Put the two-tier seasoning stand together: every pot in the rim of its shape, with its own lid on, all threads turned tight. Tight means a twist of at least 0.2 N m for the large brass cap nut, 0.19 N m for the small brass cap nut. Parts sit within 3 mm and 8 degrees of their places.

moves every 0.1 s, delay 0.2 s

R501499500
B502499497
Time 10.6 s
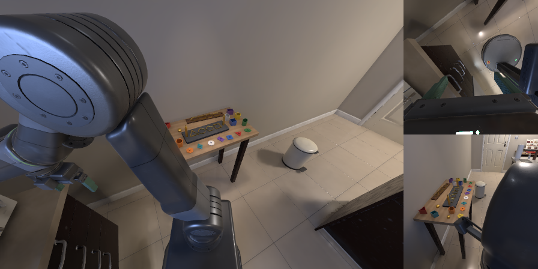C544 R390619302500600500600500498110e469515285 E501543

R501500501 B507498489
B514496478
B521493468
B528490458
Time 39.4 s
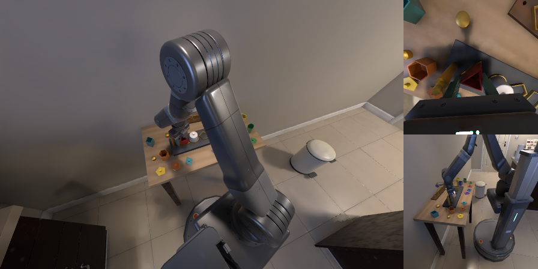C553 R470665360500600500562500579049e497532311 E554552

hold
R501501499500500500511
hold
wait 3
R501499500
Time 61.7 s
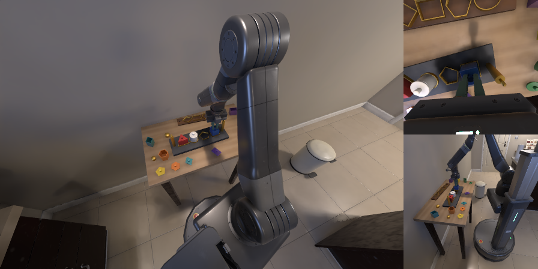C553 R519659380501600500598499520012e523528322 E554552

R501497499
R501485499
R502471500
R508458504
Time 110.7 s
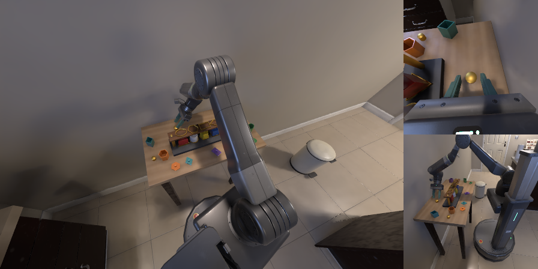C553 R457667394446581479468504595045e507554341 E554552

R500502499503512482500
R500501499503512481500
R500501499503512482500
R500501499503511482500
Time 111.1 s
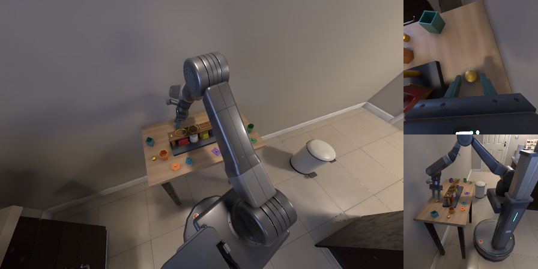C553 R457668394466594490486506599045e500550335 E554552

R500501498503511483500
R500500498503510484500
R501500499503509486500
R501500499502507489500
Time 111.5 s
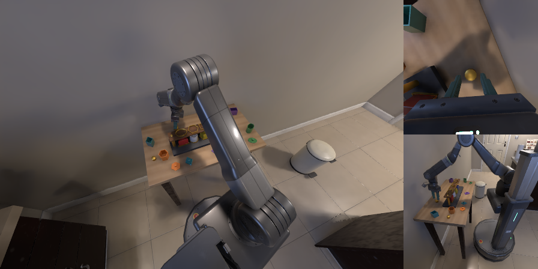C553 R456669394490599498504503600045e493551330 E554552

R501500499501504494500
hold
hold
R501505500
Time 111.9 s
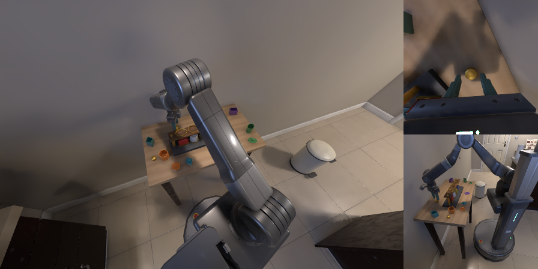C553 R456669393500600500510500599045e490552329 E554552

R500511500500499500500
R500512500
R500509500
R501505499
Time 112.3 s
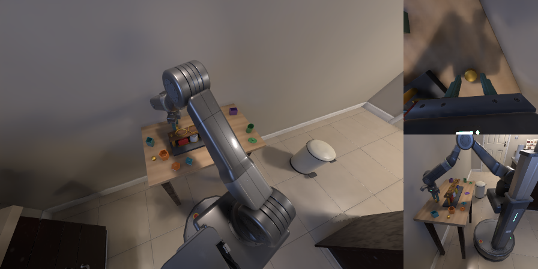C553 R456672394500600500510500600045e489554330 E554552

hold
hold
R501499500500500500460
R501499500500500500460
R501499500500500500460
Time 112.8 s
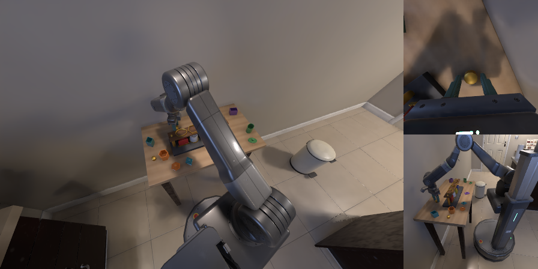C553 R456674394500600500510500600045e489555331 E554552

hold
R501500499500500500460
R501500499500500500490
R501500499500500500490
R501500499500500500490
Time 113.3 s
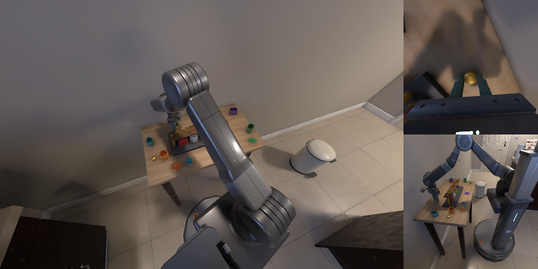C553 R456674394500600500510500600030e489555331 E554552

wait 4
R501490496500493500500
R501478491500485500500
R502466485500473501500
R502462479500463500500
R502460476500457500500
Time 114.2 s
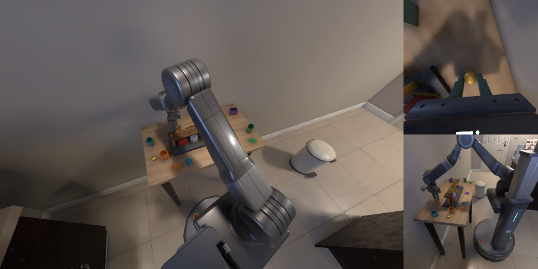C553 R457666390500600500487500599031e491549326 E554552

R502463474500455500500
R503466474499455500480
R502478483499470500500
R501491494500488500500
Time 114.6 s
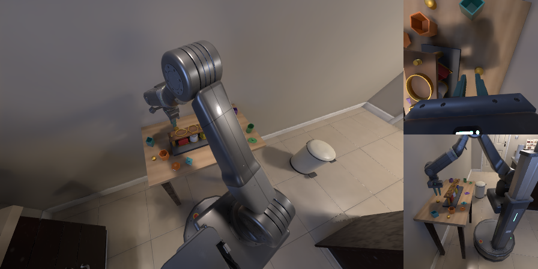C553 R457650380500600500430500571020e496536316 E554552

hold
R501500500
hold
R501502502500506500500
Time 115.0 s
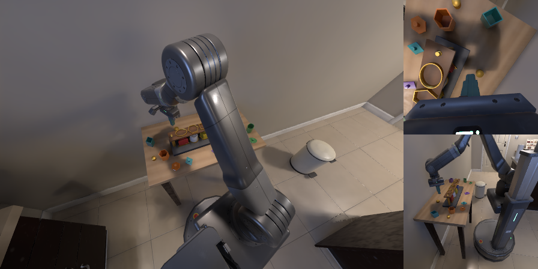C553 R457648378500600500422500563000e497535314 E554552

R501506506500515500540
R501516512500526500540
R501527517500536500540
R501533519500542500540
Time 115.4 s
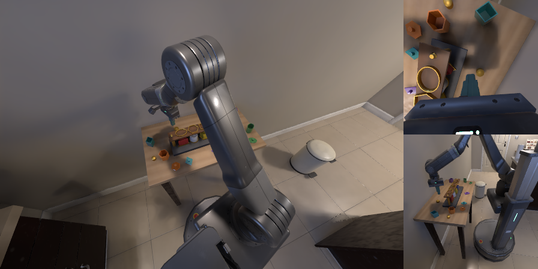C553 R457652381500600500437500578000e495537317 E554552

R500534520500544501528
R501528517501539501500
R502520514501531500500
R501511508500519500500
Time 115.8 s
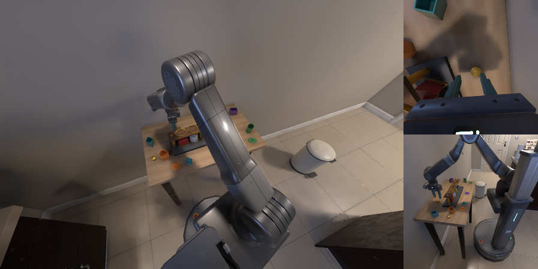C553 R457666389500600500494500600044e491548326 E554552

R501505503500508500500
hold
hold
R500505499500498500500
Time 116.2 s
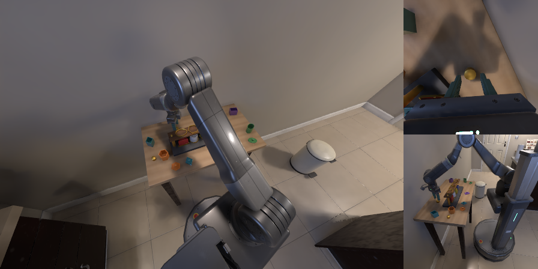C553 R457669391500600500511500599044e490551328 E554552

R500510498500497500500
R501512498500497500500
R501510499
hold
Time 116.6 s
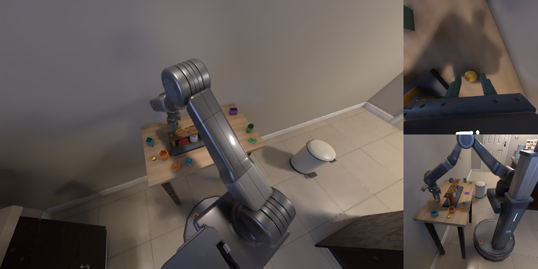C553 R457672391500600500508500600044e489552329 E554552

hold
R501499499500500501460
R501500499500500501460
R501500500500500500460
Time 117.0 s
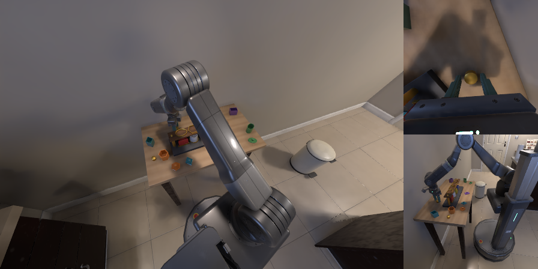C553 R457674391500600500508500600044e489553329 E554552

hold
hold
R501499499500500500490
R501499500500500500490
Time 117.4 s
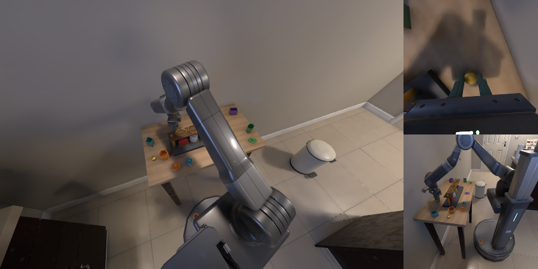C553 R457674391500600500508500600031e489553329 E554552

R501499500500500500490
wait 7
R501498500
hold
hold
hold
R501489496500494500500
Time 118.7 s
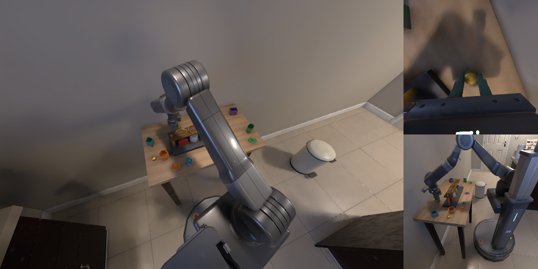C553 R457674391500600500508500600031e489553329 E554552

R501478492500485500500
R502467485500473501500
R502462480500463500500
R502460477500457500500
R502462476500455500500
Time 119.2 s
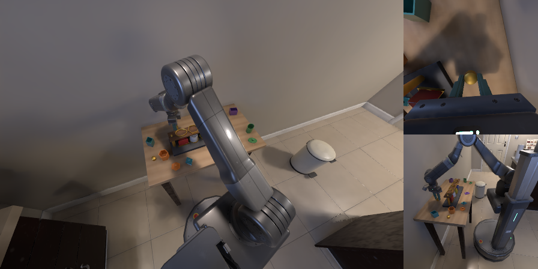C553 R457664386500600500479500598031e492544322 E554552

R502465476500455500500
R502467476500454500500
R502470476500454500500
R502473476500454500500
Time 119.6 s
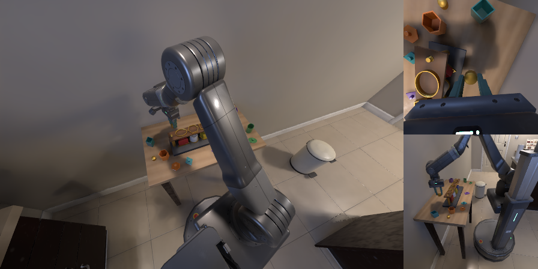C553 R457648377500600500423500564031e498533312 E554552

R502478476500454500500
R502483476500454500500
R502490476500455500500
R502497477500456500500
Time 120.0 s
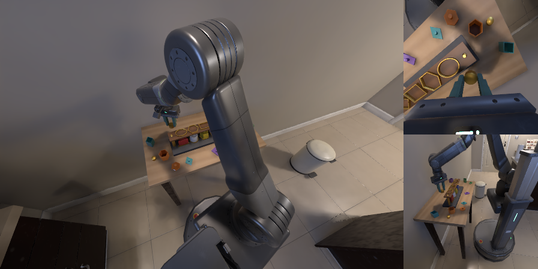C553 R458638366500600500400500500031e502525303 E554552

R502505481499463500500
R502510485499472500500
R501508492500484500500
hold
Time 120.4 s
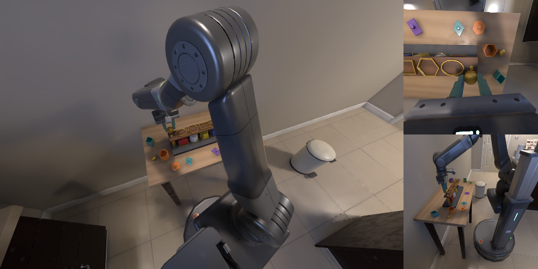C553 R458638358500600500417500445031e503523299 E554552

hold
R502499500
hold
hold
R502503500
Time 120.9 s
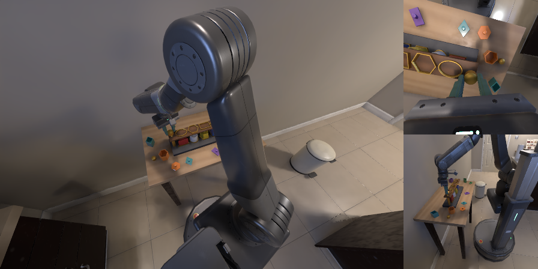C553 R458639356500600500422500437031e503523299 E554552

R502507500
R502508500
R501506499
R501504499
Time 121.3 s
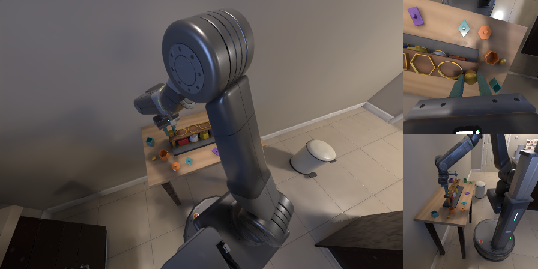C553 R459642356500600500422500437031e502524299 E554552

R501503499
hold
R501500500
hold
